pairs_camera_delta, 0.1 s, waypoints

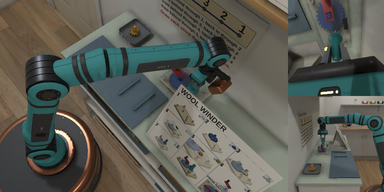R 229 -52 1033, -5 43 90, 73 -59 33, 26. Base. Camera 1001, 4 -44 -90

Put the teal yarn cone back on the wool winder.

position x=+34 y=+33 z=-13 rotation rx=-1.4 ry=+1.1 rz=-0.5 grip=-10 | base forward=+0 left=+0 turn_left=+0.0
